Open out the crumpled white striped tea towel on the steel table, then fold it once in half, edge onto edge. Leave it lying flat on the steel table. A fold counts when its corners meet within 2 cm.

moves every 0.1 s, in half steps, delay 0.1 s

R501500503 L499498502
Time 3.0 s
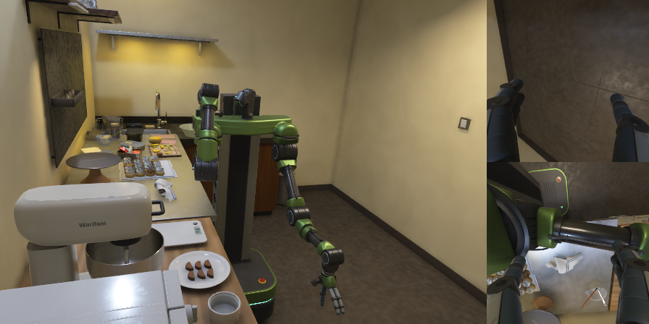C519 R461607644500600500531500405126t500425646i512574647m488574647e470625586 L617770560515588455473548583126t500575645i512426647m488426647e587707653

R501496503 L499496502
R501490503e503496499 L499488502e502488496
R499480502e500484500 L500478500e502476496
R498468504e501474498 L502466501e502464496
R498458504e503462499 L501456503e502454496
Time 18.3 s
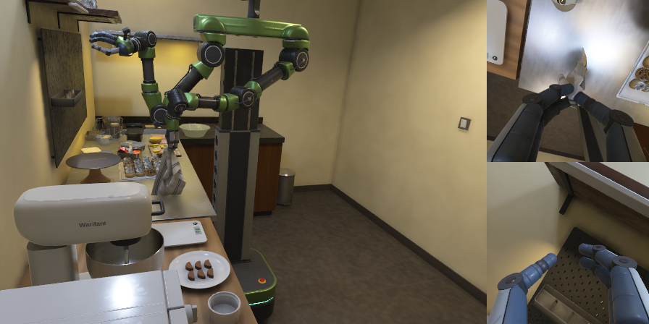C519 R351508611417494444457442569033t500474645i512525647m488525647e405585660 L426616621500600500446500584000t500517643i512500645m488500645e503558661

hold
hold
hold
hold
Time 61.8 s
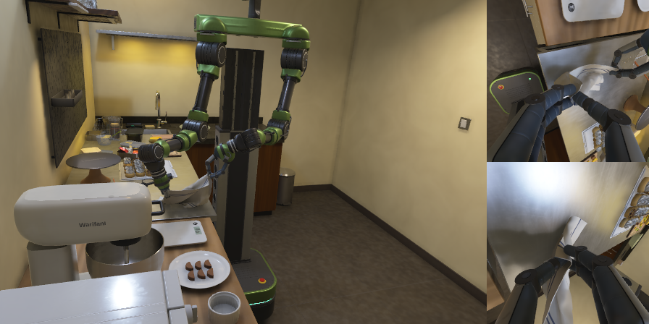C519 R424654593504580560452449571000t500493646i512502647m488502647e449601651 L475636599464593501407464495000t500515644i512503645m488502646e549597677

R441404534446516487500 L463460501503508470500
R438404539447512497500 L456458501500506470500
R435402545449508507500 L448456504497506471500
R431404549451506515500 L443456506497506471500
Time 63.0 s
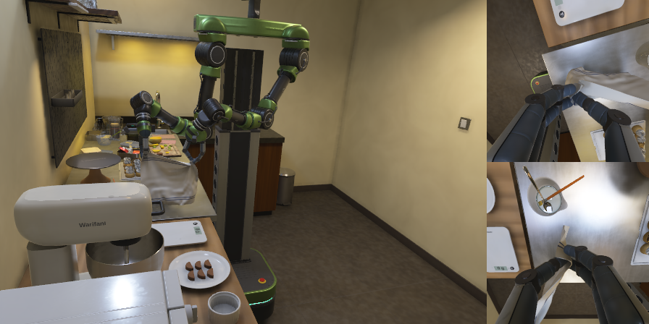C519 R400621606501600500461500592000t500493645i512502647m488502647e452605671 L457621599500600501400500504000t500515644i512503645m488502646e528583665

hold
hold
hold
hold
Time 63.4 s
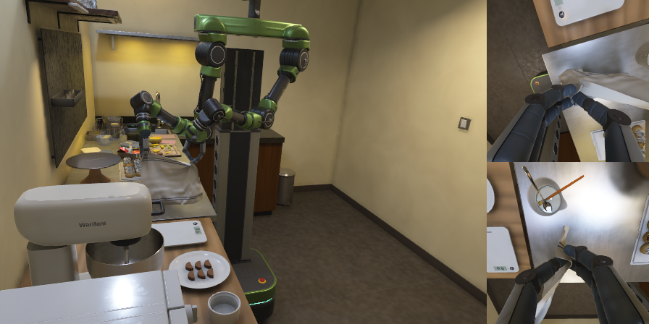C519 R400621607501600500461500592000t500493645i512502647m488502647e452605671 L457621599500600501400500504000t500515644i512503645m488502646e528583665

hold
hold
hold
hold
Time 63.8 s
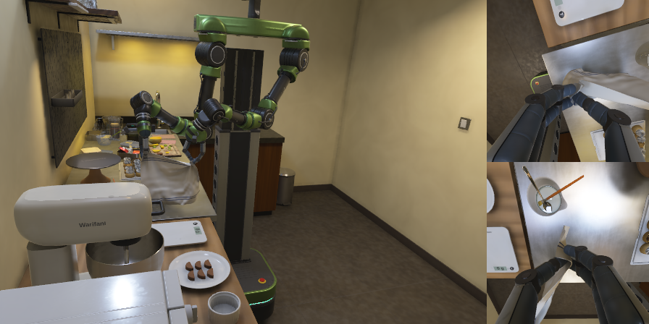C519 R400621606500600500461500592000t500493645i512502647m488502647e452605671 L457621599500600501400500504000t500515644i512503645m488502646e528583665

hold
hold
hold
hold
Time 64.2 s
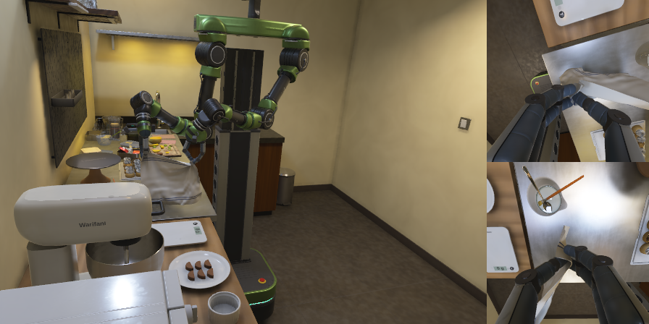C519 R400621607501600500461500592000t500493645i512502647m488502647e452605671 L457621599500600501400500504000t500515644i512503645m488502646e528583665

hold
hold
hold
hold
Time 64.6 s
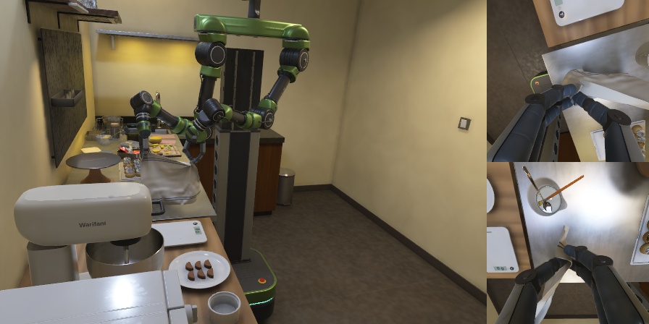C519 R400621607500600500461500592000t500493645i512502647m488502647e452605671 L457621599500600501400500504000t500515644i512503645m488502646e528583665

hold
hold
hold
hold
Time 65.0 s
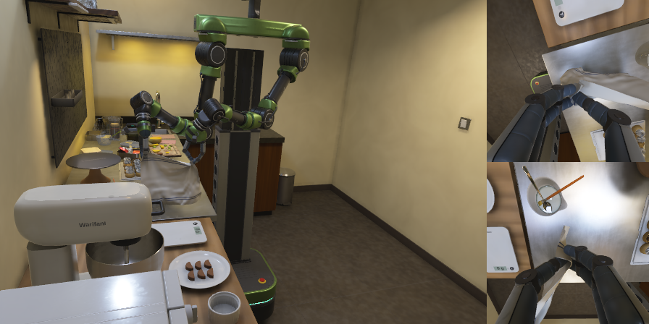C519 R400621607501600500461500592000t500493645i512502647m488502647e452605671 L457621599500600501400500504000t500515644i512503645m488502646e528583665

hold
hold
hold
hold
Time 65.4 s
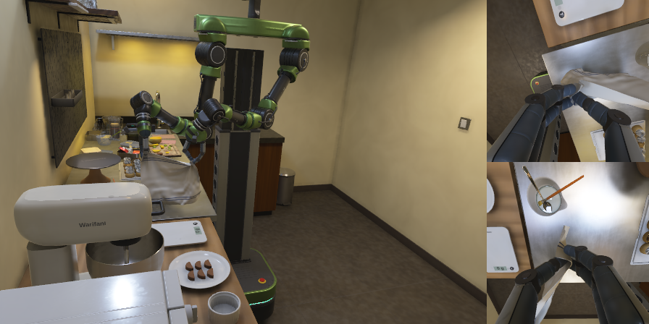C519 R400621607500600500461500592000t500493645i512502647m488502647e452605671 L457621599500600501400500504000t500515644i512503645m488502646e528583665

hold
hold
hold
hold
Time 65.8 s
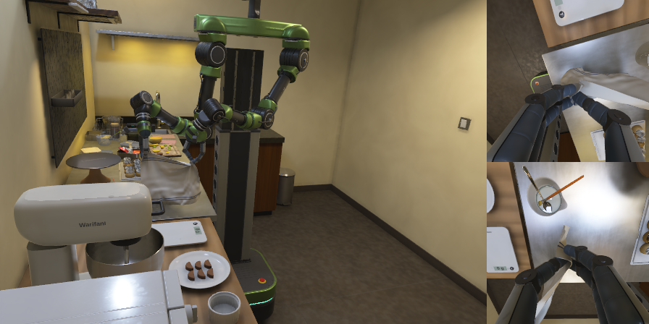C519 R400621607500600500461500592000t500493645i512502647m488502647e452605671 L457621599500600501400500504000t500515644i512503645m488502646e528583665

hold
hold
hold
hold
hold
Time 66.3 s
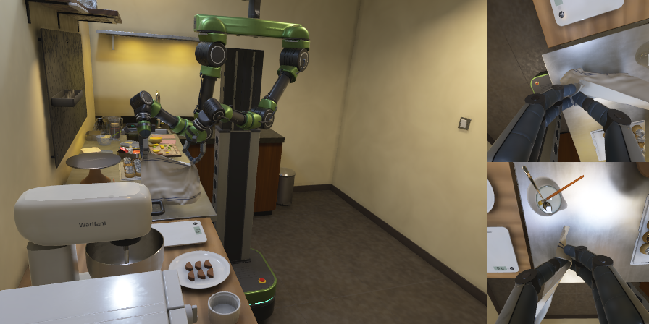C519 R400621607501600500461500592000t500493645i512502647m488502647e452605671 L457621599500600501400500504000t500515644i512503645m488502646e528583665

hold
hold
hold
hold
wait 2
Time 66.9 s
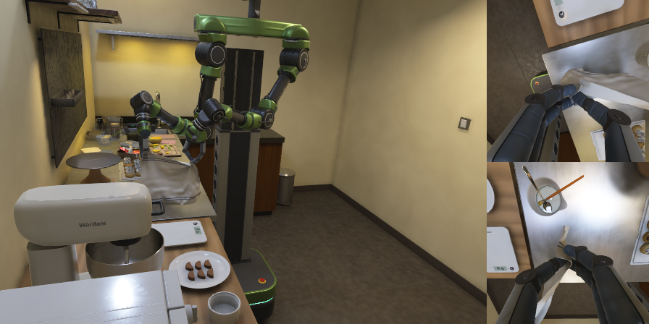C519 R400621607501600500461500592000t500493645i512502647m488502647e452605671 L457621599500600501400500504000t500515644i512503645m488502646e528583665

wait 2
R507518508 L506516510495500504500
R511536517498502499500 L511536522491500509500
R514548546 L515550549487500511500
R511546572501502498500 L511550576485500515500
R492542587502502496500 L495546590483500518500
